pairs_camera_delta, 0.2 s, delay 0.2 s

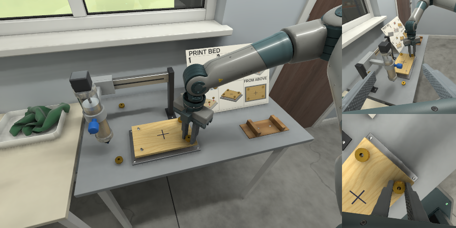R 69 92 649, -1 72 69, 75 46 -47, 27. L -385 4 257, 71 -7 71, 62 55 -57, 110. Base. Head -14 44. Camera 573, 0 -72 -70

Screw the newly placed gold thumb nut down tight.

R: position x=+0 y=-1 z=+1 rotation rx=-0.1 ry=+21.9 rz=+21.1 grip=-27 | L: position x=+0 y=+0 z=+0 | base forward=+0 left=+0 turn_left=+0.0
